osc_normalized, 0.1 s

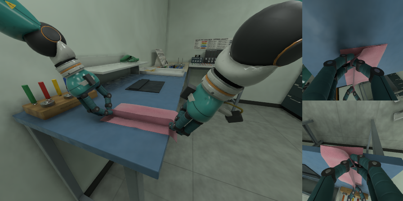R 433 -72 875, 36 31 -88, -91 33 -26, 0, tips 0 -5 145, 12 2 147, -12 0 147. L 506 154 879, 11 -41 -91, 91 -33 26, 0, tips 0 5 146, 12 -4 148, -12 -2 147. Base. Head 0 26. Camera 200 0 1067, 90 0 -43, 0 -100 0

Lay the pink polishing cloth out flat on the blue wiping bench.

[0.000, 0.000, 0.000, 0.000, 0.000, 0.000, 1.00, 0.000, -0.081, 0.018, 0.000, 0.081, 0.012, 0.000, 0.075, 0.013, 0.000, 0.000, 0.000, 0.000, 0.000, 0.000, 1.00, 0.000, 0.087, 0.019, 0.000, -0.075, 0.012, 0.000, -0.082, 0.013, 0.000, 0.000, 0.000, 0.000, 0.000]
